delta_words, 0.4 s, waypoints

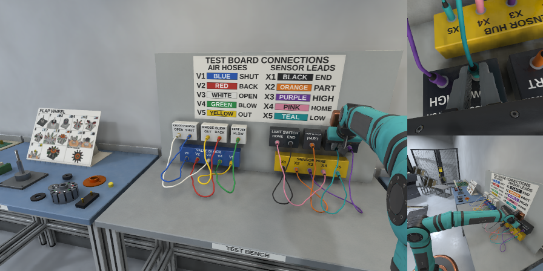R 536 374 921, 17 74 65, -97 0 25, 13. Base. Camera 563, 0 33 95, 100 1 0

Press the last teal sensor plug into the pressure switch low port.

R right 2 up 1 away 7 tipaway 0 close 12 B500500500
